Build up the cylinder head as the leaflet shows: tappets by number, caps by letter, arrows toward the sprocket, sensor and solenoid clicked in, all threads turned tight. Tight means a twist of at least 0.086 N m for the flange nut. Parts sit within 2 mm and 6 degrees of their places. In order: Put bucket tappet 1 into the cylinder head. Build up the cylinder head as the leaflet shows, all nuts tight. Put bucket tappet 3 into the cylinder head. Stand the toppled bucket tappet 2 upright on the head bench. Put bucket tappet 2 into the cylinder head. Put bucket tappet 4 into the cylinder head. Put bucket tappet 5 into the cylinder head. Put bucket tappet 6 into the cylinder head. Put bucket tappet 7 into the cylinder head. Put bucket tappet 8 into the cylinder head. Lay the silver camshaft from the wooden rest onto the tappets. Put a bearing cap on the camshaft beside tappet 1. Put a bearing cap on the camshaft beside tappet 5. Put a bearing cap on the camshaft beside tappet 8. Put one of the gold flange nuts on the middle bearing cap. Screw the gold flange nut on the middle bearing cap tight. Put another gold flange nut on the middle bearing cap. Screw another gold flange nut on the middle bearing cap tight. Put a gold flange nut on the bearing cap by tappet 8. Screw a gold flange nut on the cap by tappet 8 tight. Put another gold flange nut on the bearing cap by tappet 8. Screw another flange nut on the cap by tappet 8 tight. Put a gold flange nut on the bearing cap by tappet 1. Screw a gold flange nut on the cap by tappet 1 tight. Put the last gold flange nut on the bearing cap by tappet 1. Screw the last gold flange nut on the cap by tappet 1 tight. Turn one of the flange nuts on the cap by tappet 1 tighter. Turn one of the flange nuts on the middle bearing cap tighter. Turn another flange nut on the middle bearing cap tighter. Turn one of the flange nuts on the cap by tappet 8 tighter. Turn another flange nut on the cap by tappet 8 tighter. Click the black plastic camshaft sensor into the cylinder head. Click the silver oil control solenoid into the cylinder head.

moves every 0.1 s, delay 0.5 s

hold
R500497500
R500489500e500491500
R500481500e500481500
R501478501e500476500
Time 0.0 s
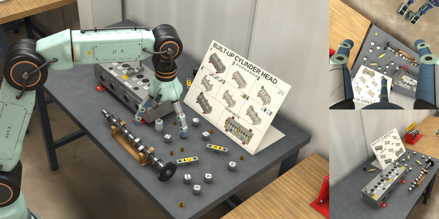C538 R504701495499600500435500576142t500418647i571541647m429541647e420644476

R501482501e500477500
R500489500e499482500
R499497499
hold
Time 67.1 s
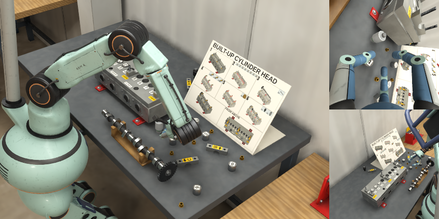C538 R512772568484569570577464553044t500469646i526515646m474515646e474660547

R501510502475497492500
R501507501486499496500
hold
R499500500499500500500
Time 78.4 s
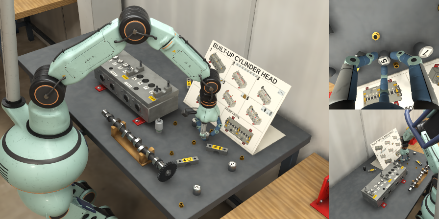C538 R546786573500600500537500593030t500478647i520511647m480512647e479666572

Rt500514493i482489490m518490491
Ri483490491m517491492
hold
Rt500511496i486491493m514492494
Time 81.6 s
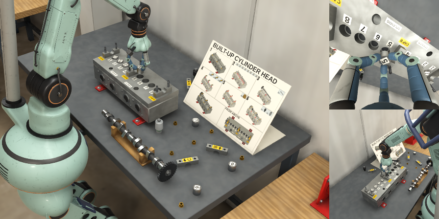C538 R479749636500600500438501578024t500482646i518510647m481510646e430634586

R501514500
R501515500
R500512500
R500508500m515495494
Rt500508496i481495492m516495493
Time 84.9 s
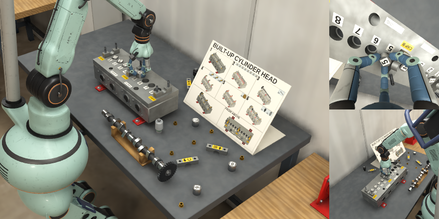C538 R479756636493600494438500579026t500481647i519512647m481512647e436638591

R500498500t500498500i501500499m500499500
R500488500i501499499
R501476497t500494500i505502499m495502500
R509468485i505502500
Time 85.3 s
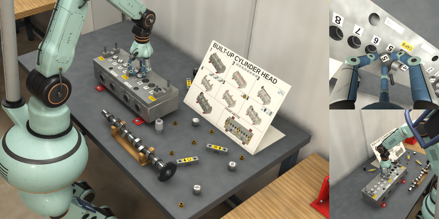C538 R479756636493600494438500579034t500476646i522514647m478514647e436638591

R519467472
R527478459500500500500
R532491451
R533500447500500499500
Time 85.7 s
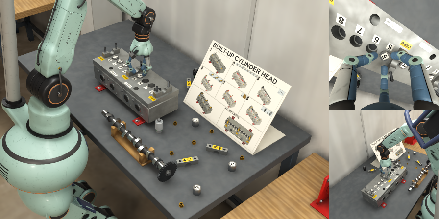C538 R479750635493600495438500579037t500474646i523513646m477513647e434636589

R531505446
R530509444500500498500
R529511444
R528513443
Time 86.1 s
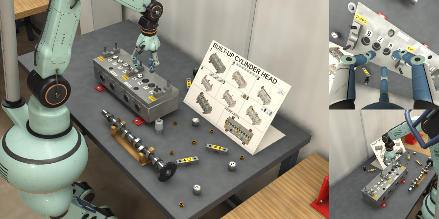C538 R490740619493600496438499579046t500469646i527515647m473515647e432633581

R526515445500500498500
R525516443
R524517442500500498500
R522518442
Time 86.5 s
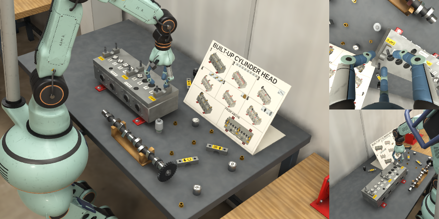C538 R504743595494600497438499579046t500469646i527515647m473515647e437634576

R521519442499500498500
R519520444499499498500
R518521443500500498500
R516521443
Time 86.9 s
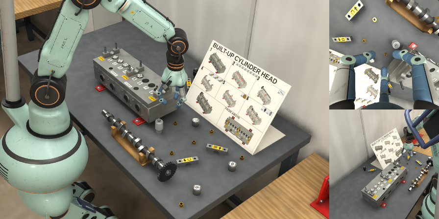C538 R515750571496600499438499579046t500469646i527515647m473515647e446637571

R515522442
R514524442500500498500
R513526443
R510526447
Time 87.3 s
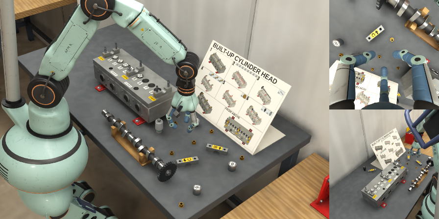C538 R523758546498600500438499579046t500469646i527515647m473515647e457643562

R509526452
R506523464
R503519478
R502511491
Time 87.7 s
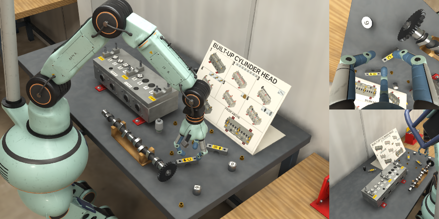C538 R530768520499600501438499579046t500469646i527515647m473515647e467652548

R501504498
hold
hold
R500509500
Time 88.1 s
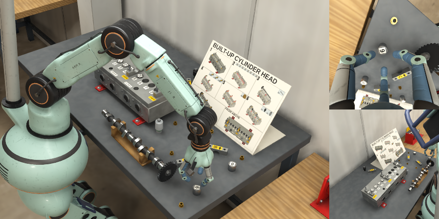C538 R532778504499600501438499579046t500469646i527515647m473515647e473662538

R499518501
R499520501
R500515500
R500508500
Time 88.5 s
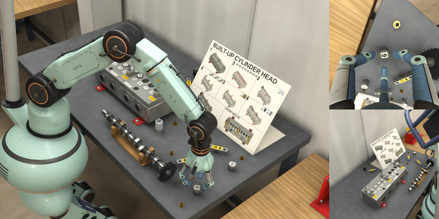C538 R533779504500600500438500579046t500469646i527515647m473515647e474662538

hold
R500500500
Rt500505500i496498500m504498500
hold
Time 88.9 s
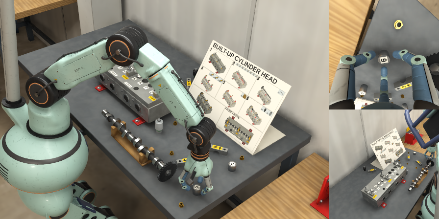C538 R532787504500600500438500579046t500469646i527515647m473515647e476666537

Ri496498500m504498500
Rt500505500i496497500m504498500
Ri496497500m504498500
Rt500504500i496497500m504498500
Rt500505500i495498500m504497500
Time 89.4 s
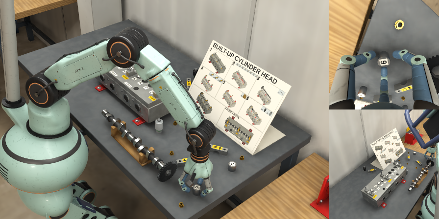C538 R532787504500600500438500579042t500471646i526515647m475515647e476666537

Ri495498500m504497500
Rt500499500i499500500m504497500
Rt500503499i496497498m504498498
Rt500508497i490494495m510495495
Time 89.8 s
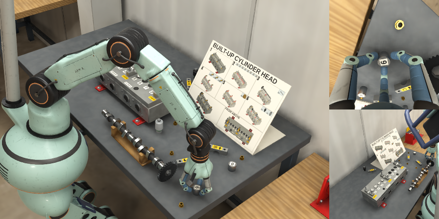C538 R532787504500600500438500579032t500477646i521512647m479512647e476666537

Rt500513494i485491492m514493492
Rt500510496i488493494m510494495
Rt500509496
hold
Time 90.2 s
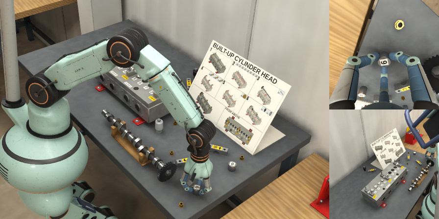C538 R532787504500600500438500579027t500478647i519511647m482510647e476666537

Ri488492494m510493495
hold
R500498500t500510496i487492493m511493494
R500488500
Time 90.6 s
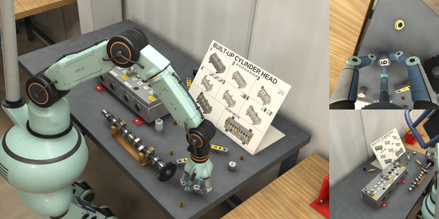C538 R532787504500600500438500579025t500480646i518510647m483510646e476666537

R498476503
R492465512i487491493m512493494
R485458522t500511495
R479460533t500512495i486491493m513492494
R476463541t500513494i484490491m514492492
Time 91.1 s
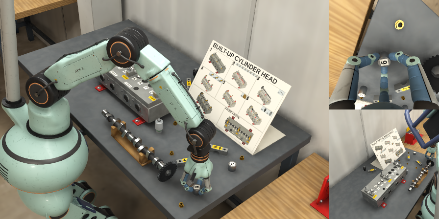C538 R533785504500600500438500579024t500480646i518510646m483510646e475665537

R474468545
R473472547
R473476549
R474478551
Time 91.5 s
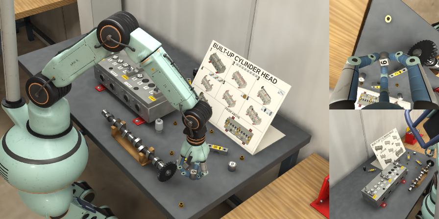C538 R527768513500600500438500579024t500480646i518510646m483510646e466652545

R475481552
R476482554
R477484554
R478486555
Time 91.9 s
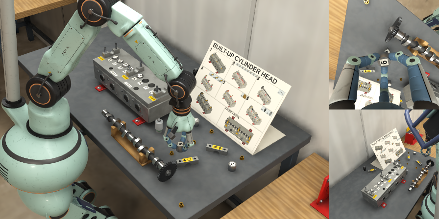C538 R515756533501600499438501579024t500480646i518510646m483510646e450639558

R479487557
R480488557
R481490558
R482492559
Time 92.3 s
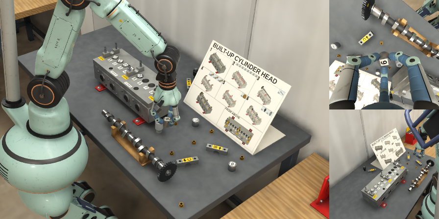C538 R504747556501600499438501579024t500480646i518510646m483510646e435632567

R484494560
R486496559
R487500560
R488504561502500501500
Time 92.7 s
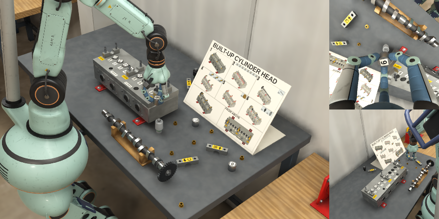C538 R495742581501600499438501579024t500480646i518510646m483510646e424629571

R490510556
R492516550
R495520534
R498520518i485489491m513492493
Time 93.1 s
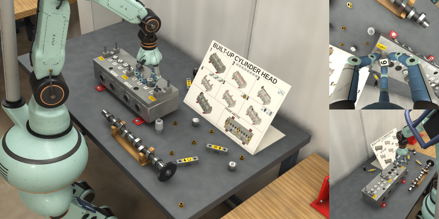C538 R489740607501600498438502579024t500480646i518510646m483510646e424629575

R500512507
R500504502
hold
hold
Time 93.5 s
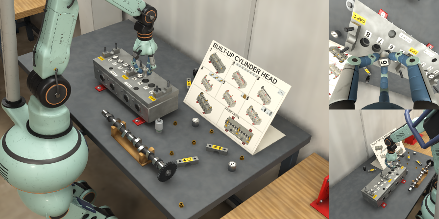C538 R485747627500600499438501579024t500480646i518510646m483510646e430633582

R500509500
R500517500
R500516500
R500512500
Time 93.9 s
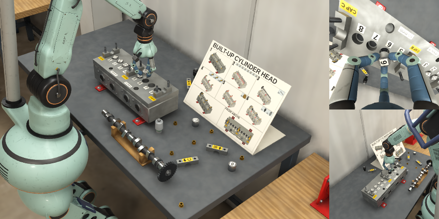C538 R485750628500600500438500579024t500480646i518510646m483510646e432634584

R500507500
R500502500
hold
hold
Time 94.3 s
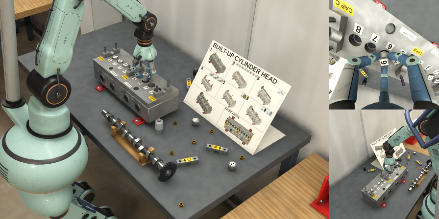C538 R485755628500600500438500579024t500480646i518510646m483510646e434635586

R500500500t500510495i488492494m510493495
Rt500503499i496497499m503498499
Rt500499500i501500500m499501500
Rt500497500i503502500m497502500
Rt500497500
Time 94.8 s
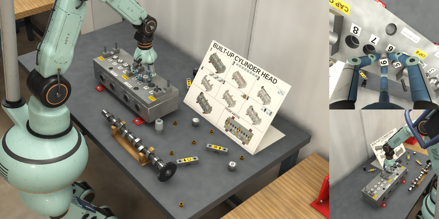C538 R485757628500600500438500579024t500480646i518510646m483510646e435636587

hold
Rt500498500i502501500m498501500
hold
R500498500i501501500m498501500
R500488500t500499500m498501501
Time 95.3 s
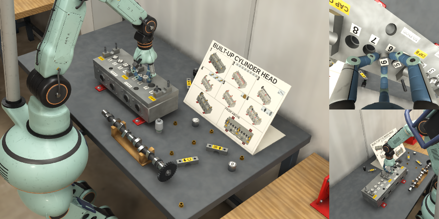C538 R485757628500600500438500579029t500477646i520511647m481511646e435636587

R502476498t500494500i505503500m494503501
R512468487
R524467475
R537478467
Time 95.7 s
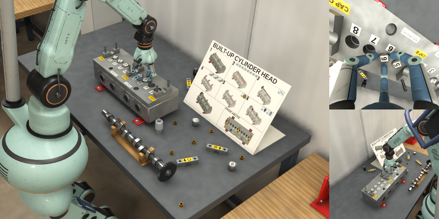C538 R485757628500600500438500579033t500475646i522512646m479512646e435636587

R545493463
R548505463
R550514464
R550522469
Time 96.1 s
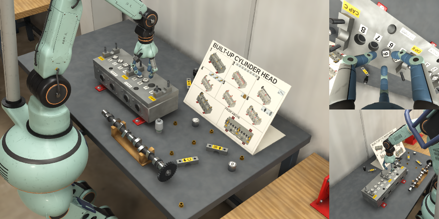C538 R489746625500600500438500579044t500470646i526515646m474515647e431633581

R549529473
R545537478
R539544482
R530550487
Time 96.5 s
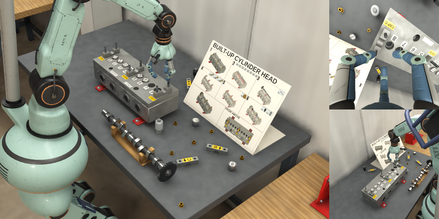C538 R508743609499600501438499579046t500469646i527515647m473515647e442637580

R521551492
R512543496
R505529499500500498500
R501515500
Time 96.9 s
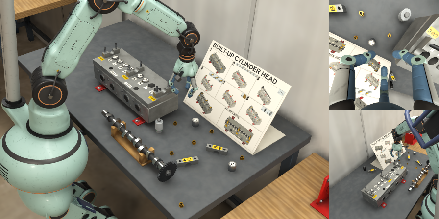C538 R529757598498600501438499579046t500469646i527515647m473515647e461648581

hold
hold
hold
R499510500
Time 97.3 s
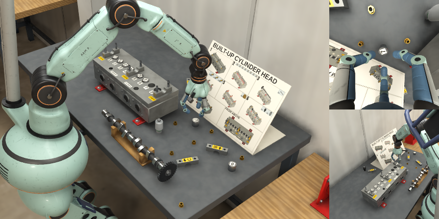C538 R537778594499600500438499579046t500469646i527515647m473515647e472659582

R499519500
R500520501
R500515500
R500508500
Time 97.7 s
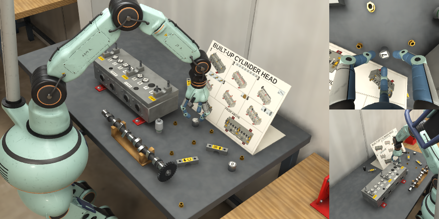C538 R537779594500600500438500579046t500469646i527515647m473515647e472659582

hold
hold
Rt500505500i496498500m505497500
hold
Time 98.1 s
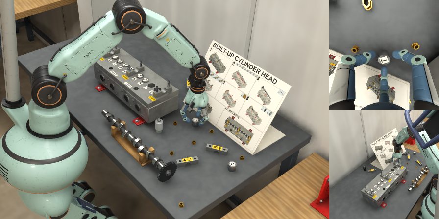C538 R537786595500600500438500579046t500469646i527515647m473515647e475663582

Ri496498500m505497500
Rt500505500i496498500m505497499
Ri496498500m505497500
Rt500504500i496498500m505497500
Rt500505500i496498500m504498500
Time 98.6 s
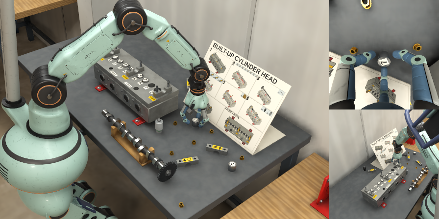C538 R537787595500600500438500579042t500471646i526515647m475514647e475663583

Ri496498500m505497500
Rt500499500i498499500m501500499
Rt500504498i494496497m507496496
Rt500510496i488493494m513492493
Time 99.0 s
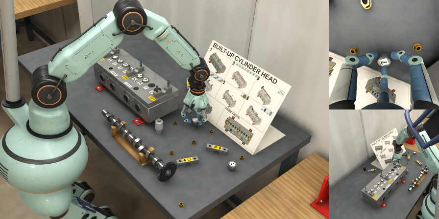C538 R537787595500600500438500579030t500477646i521512647m481511647e475663583

Rt500514494i483491491m518490491
Rm517490491
hold
Rm516490491
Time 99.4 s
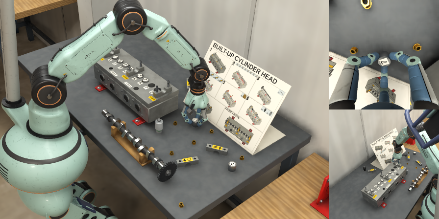C538 R537787595500600500438500579027t500478647i519511647m482510647e475663583

hold
hold
R500488500
R500475501
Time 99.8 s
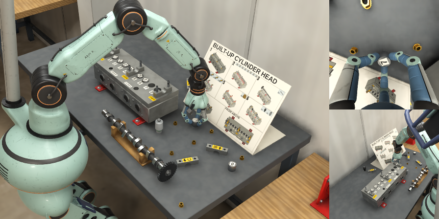C538 R537787595500600500438500579024t500479646i518510646m484510646e475663583

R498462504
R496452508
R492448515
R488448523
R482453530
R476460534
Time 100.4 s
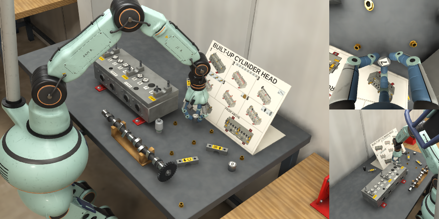C538 R536777595500600500438500579024t500479646i518510646m484510646e471658582

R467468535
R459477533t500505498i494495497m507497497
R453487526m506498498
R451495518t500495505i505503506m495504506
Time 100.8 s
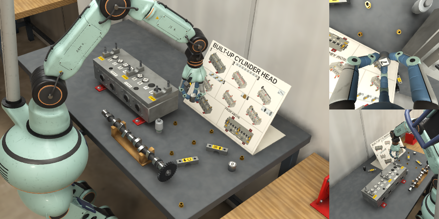C538 R531755605501600500438500579024t500480646i518511646m484509646e459648583

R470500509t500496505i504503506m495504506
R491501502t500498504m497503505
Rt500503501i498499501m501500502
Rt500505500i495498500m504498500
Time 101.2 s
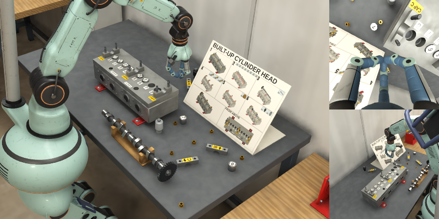C538 R514744618501600500438501579000t500490642i507503641m495502641e445639585

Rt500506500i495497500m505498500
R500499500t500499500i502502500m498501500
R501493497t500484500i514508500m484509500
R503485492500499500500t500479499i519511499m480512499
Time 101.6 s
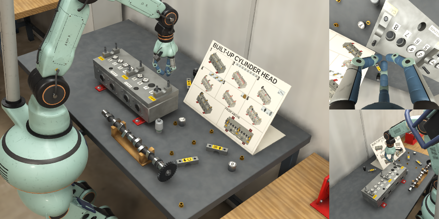C538 R506744621501600500438500579008t500487647i511506647m491505647e440637584

R510490478500492500500t500482500
R518503463500485500500m490506500
R524520458499482500500
R525534463499482500500
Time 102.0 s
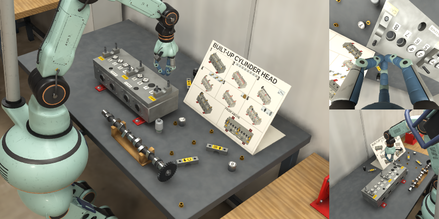C538 R506743620500600500438500579008t500487647i511506647m491505647e440637584

R522545471499485500500
R518551479500490500500
R513554486500495499500
R508552492
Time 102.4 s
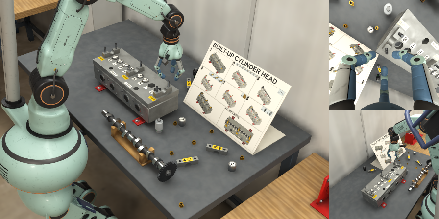C538 R515746605500600500422500563045t500469647i527515646m474515646e442637580

R503543496499500499500
R501529499
R500515500
R500505500
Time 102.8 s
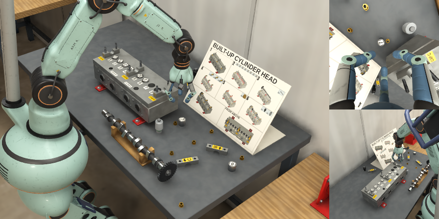C538 R521765597499600501415499553046t500469647i527516646m474516646e457646581

hold
hold
R500509500
R501518500
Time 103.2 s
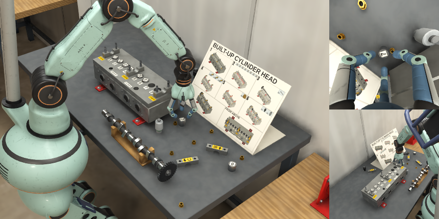C538 R522779595500600500415500553046t500469647i527516646m474516646e464652583

R501519500
R500515500
R499508500
R500503500
